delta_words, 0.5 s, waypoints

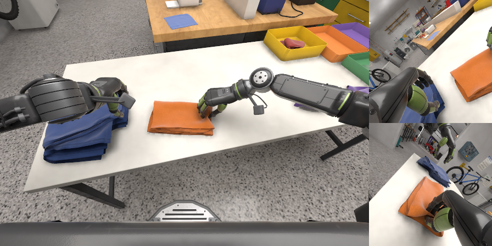R 87 480 371, -25 97 1, -97 -25 4, 10, tips 15 35 124, 21 61 125, 4 60 125, -12 59 121, -28 61 110. L -193 365 322, 0 98 20, -1 20 -98, 46, tips 15 -17 124, 21 -77 126, 4 -77 125, -13 -78 121, -27 -79 110. Base. Head 0 55. Camera 507, 0 82 57, 100 0 0

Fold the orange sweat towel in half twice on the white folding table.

R right 7 near 1 tipright 3 open 26t500488500i500515500m500515500r500512500l500513500 L right 0 open 1t500500500i500500500m500500500r500500500l500500500 B500500500
